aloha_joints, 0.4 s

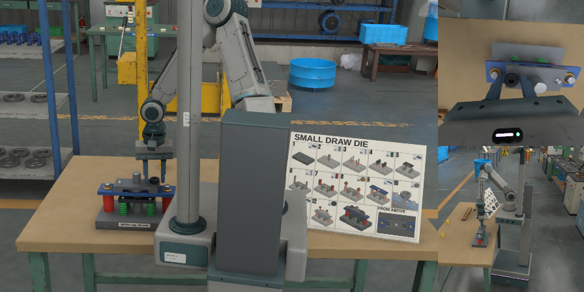R joints -25 35 38 128 -45 30 -99, 270 328 146, 0 0 -100, -29 96 0, 39. Torso joints 615. Base. Camera -1068 -55 809, 92 13 -37, 15 -99 3
[-0.439, 0.619, 0.662, 2.234, -0.779, 0.531, -1.728, 0.35, 0.615, 0.000, 0.000, 0.000]

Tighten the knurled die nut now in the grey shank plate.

[-0.438, 0.618, 0.662, 2.236, -0.780, 0.530, -1.730, 0.00, 0.615, 0.000, 0.000, 0.000]
